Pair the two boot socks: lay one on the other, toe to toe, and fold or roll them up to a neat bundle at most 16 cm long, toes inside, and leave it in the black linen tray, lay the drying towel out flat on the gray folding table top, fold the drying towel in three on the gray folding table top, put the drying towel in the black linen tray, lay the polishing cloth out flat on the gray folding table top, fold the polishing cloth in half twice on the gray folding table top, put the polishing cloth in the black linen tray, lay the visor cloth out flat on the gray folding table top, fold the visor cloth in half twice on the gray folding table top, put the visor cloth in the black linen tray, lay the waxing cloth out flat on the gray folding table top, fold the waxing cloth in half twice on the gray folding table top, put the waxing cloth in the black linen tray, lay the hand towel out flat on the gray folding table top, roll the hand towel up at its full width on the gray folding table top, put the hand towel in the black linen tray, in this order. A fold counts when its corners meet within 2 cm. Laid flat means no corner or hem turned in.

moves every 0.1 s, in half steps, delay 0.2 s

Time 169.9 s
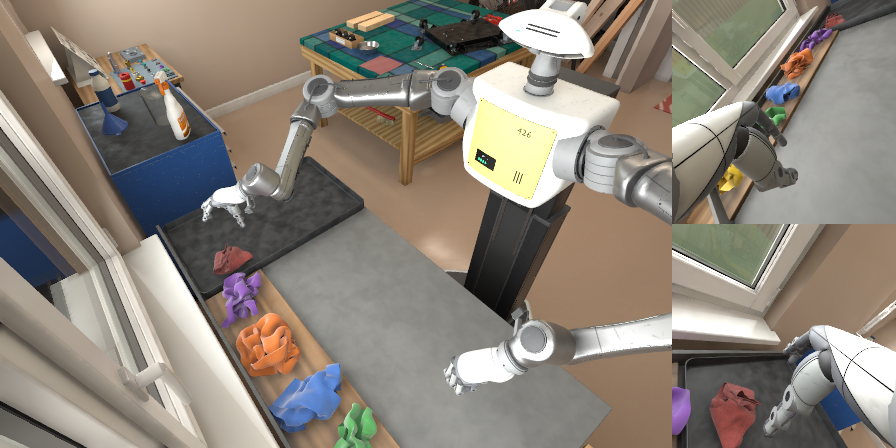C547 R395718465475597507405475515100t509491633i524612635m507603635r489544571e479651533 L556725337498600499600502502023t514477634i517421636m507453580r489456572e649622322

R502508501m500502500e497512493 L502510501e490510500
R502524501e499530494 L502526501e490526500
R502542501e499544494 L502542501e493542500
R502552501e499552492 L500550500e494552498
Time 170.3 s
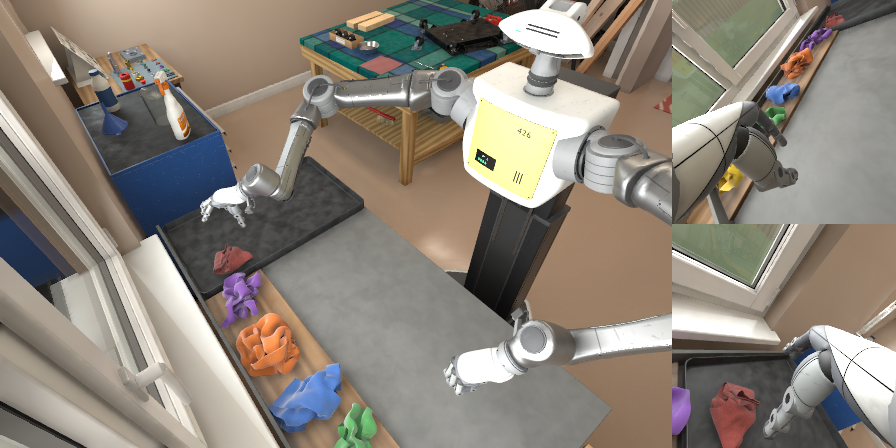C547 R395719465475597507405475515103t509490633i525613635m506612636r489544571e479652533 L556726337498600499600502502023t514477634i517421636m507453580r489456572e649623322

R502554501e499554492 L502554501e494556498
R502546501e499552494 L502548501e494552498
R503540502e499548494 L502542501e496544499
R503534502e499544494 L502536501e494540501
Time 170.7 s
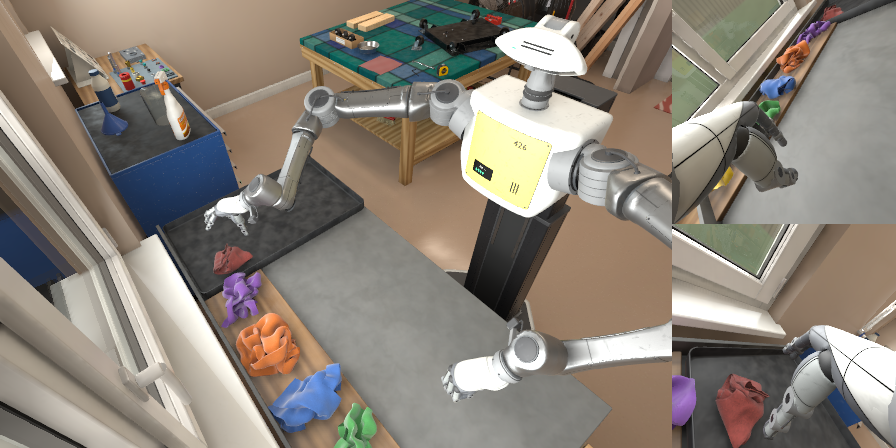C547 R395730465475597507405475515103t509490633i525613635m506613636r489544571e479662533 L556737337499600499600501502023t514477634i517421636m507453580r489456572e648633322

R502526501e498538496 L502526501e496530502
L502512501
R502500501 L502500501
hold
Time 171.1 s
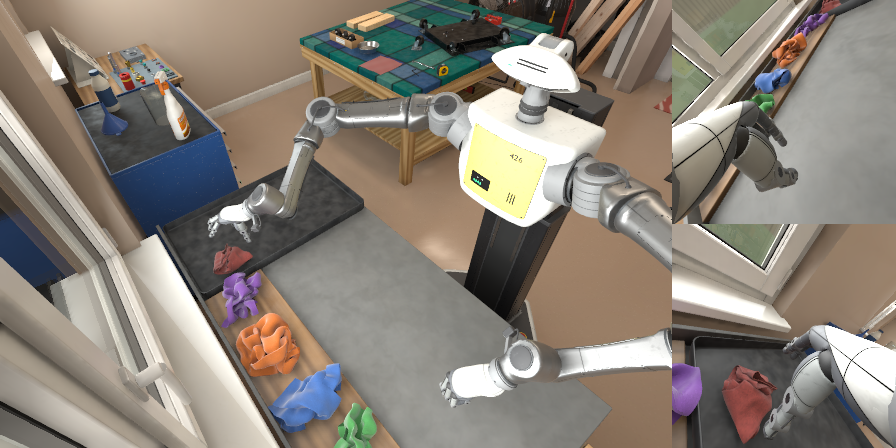C547 R395738465475597507405475515103t509490633i525613635m506613636r489544571e479671533 L556745337499600499600501502023t514477634i517421636m507453580r489456572e649641323

hold
hold
R493502503t501504501i500498501m500498500
R487504505500500497500t501507501i500495501m500495500
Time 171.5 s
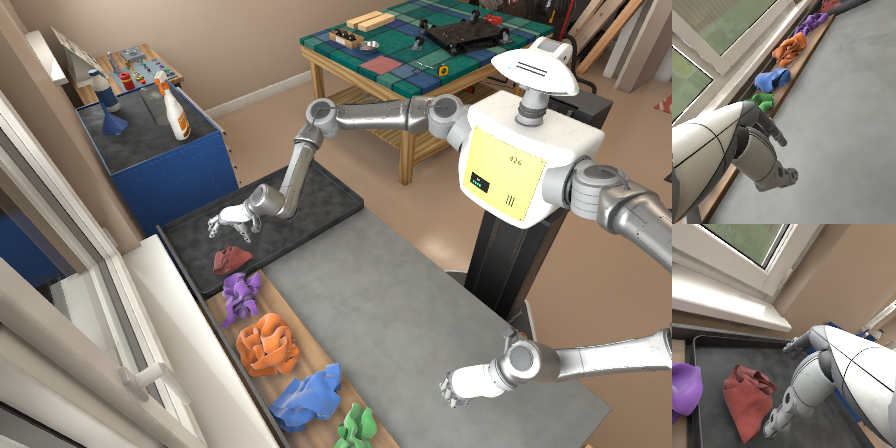C547 R395738465475597507405475515103t509490633i525613635m506613636r489544571e479671533 L556745337498600499600502502023t514477634i517421636m507453580r489456572e649641323

R478508507499502494500t502510501i500492501m500491500
R473510508499502494500t502510500i500490500m500490500
R473512508499502494500t502510500i501490500m500489500
R474514509497502493500t502509500i501491500m500489500
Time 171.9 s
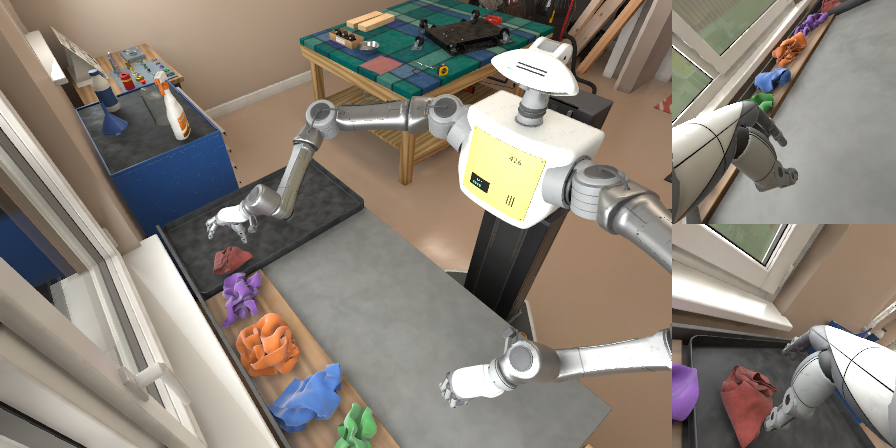C547 R392740466478597507404477516094t510497634i525607636m506608636r489544571e479672531 L556745337498600499600502502023t514477634i517421636m507453580r489456572e649641323

R477514508497502493500t502510500i500491500m500489500
R484514506499502494500t502510500i500490500m500489500
R488514504499502494500t502510500i500491500m500489500
R492516504499502494500t502510500i500491500m500489500
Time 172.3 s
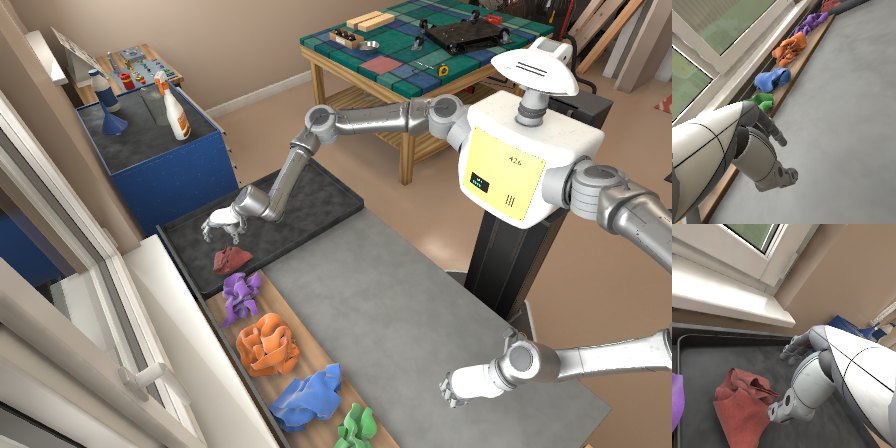C547 R386743467483598506403482518069t512509634i526595636m506594636r489544571e478674527 L556745337498600499600502502023t514477634i517421636m507453580r489456572e649641323

R496518502498502496500t501508500i500490500m500495500
R500520503498500496500t500502500i500494500m500495500
R502522501500500497500t500502500i500495500
R503524502500500497500t500502499i500497499m500496499
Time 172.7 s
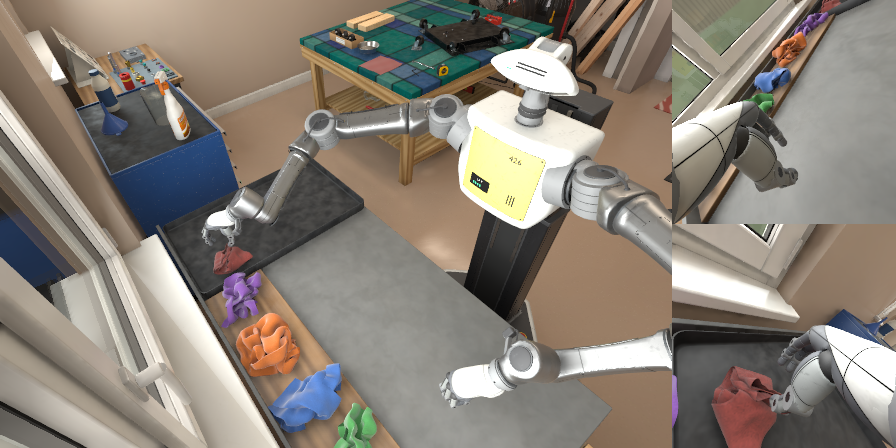C547 R384747468487599505403487519044t514521634i526583636m506581636r489544571e478676524 L556745337498600499600502502023t514477634i517421636m507453580r489456572e649641323

R506526499499500494500t501511498i499493498m500494498r500500498
R504526501t500501500i500500499m500499500r500500501
R504522501500500497500r500500501e501510481
R504516501i500503501
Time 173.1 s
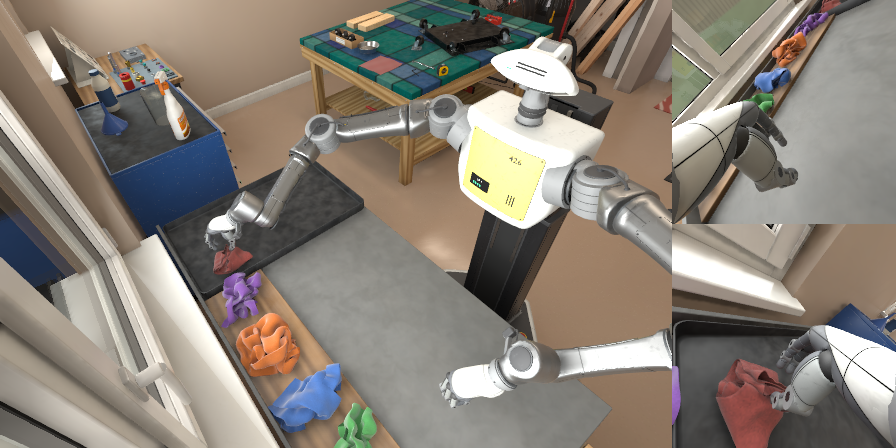C547 R384753468491599505402490519035t514525633i525576635m506577635r489544571e478679522 L556745337498600499600502502023t514477634i517421636m507453580r489456572e649641323

hold
R504502501
hold
hold
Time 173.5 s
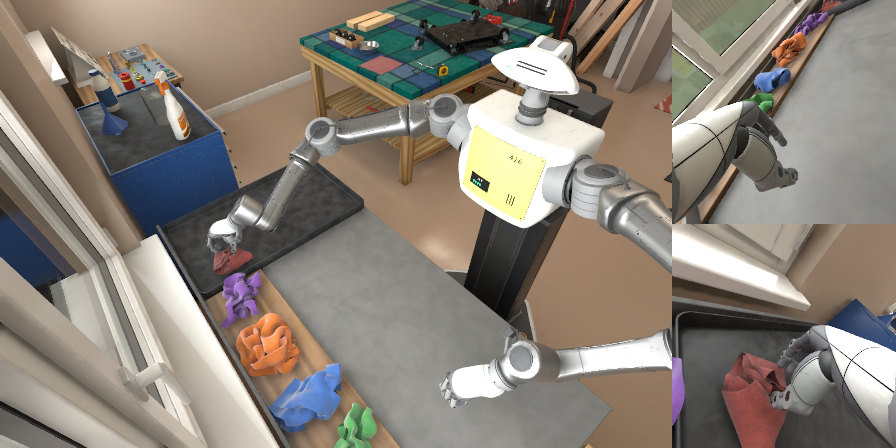C547 R385756467492600504402492519037t514524634i525578635m506577635r489544572e478680520 L556745337499600499600501502023t514477634i517421636m507453580r489456572e649641322

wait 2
Rt500503500i500497500m500497500
Rt501505500i500495500m500495500
Rm500495500
Rt501504500i500495500m500495500
Rt501503500i500495500m500495500
Rt500503500i500495500m500495500
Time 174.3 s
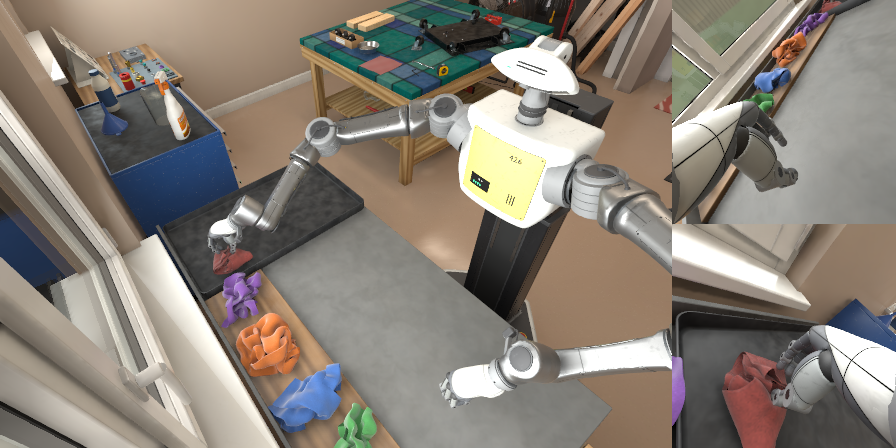C547 R385756467492600504402492519028t515528634i525573635m506573635r489544572e478680520 L556745337498600499600502502023t514477634i517421636m507453580r489456572e649641323

Rt501503500i500495500m500495500
Rt501503500i500495500m500495500
Rt501504500i500495500m500495500
R502498501i500495500m500495500
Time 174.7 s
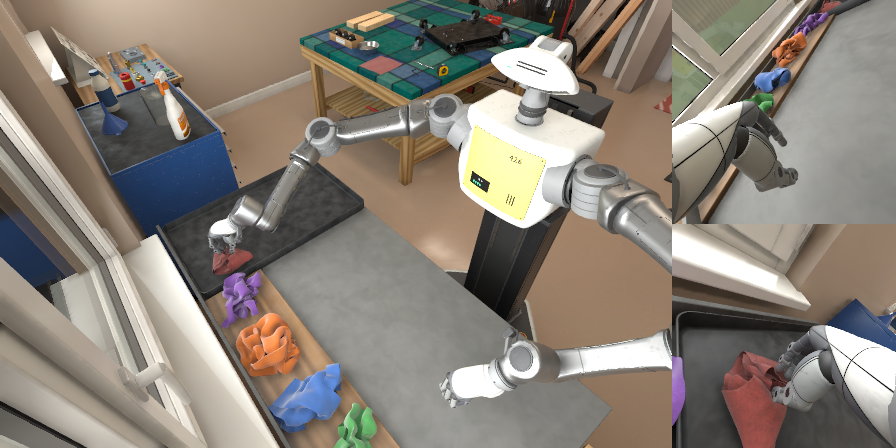C547 R385756467492600504402492519019t515531634i525567636m506567635r489544572e478680520 L556745337498600499600502502023t514477634i517421636m507453580r489456572e649641323

Rt501504501i500495500m500495500
Ri500494500m500495500
Rt501504500i500494500m500495500
Rt501506500i500494500m500495500
